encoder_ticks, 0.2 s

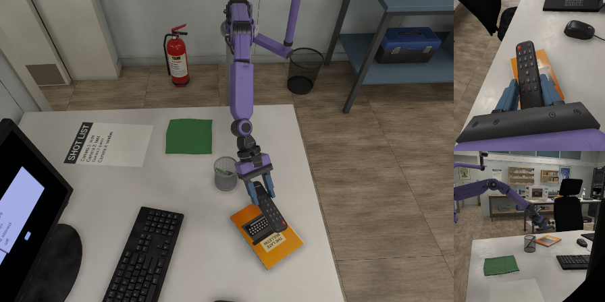R joints -36 -6 69 60 64 20 99, 537 559 130, 25 65 -72, 93 -37 -1, 45. Camera 940 774 924, -46 -41 -79, -67 74 1
1637,1977,2839,2734,2771,2277,3173,45

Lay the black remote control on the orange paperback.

1600,2011,2927,2625,2702,2270,3257,37
